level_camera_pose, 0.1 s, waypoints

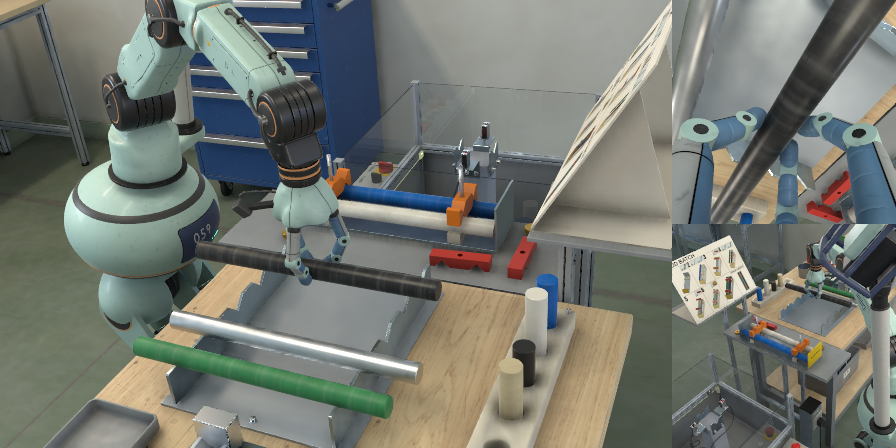R -106 665 1023, 0 100 0, 43 0 90, 26, tips 0 -26 147, 14 13 144, -13 13 144. Base. Camera 1687, -5 50 86, 99 11 0
R474666506500600500543500590026t500500500i500500500m500500500 B500500500

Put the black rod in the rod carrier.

R485665532500600500544500590012t500517493i493490495m508488494
